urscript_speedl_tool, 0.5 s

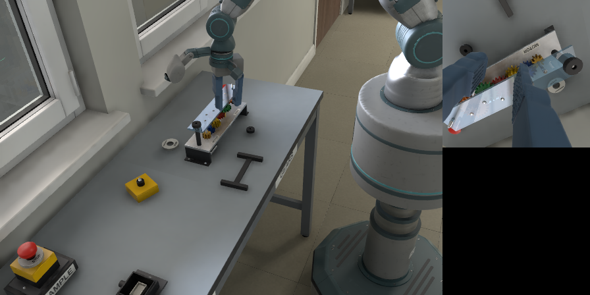R -54 703 1113, -8 100 -2, -94 -8 -32, 37. Base. Camera 858, -5 61 79, 100 8 0

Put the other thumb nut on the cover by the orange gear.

speedl(in_tool([-0.014, -0.150, 0.079, 0.03, 0.09, -1.41]), a=5)
rq_move(149)
set_base([0.000, 0.000, 0.000])
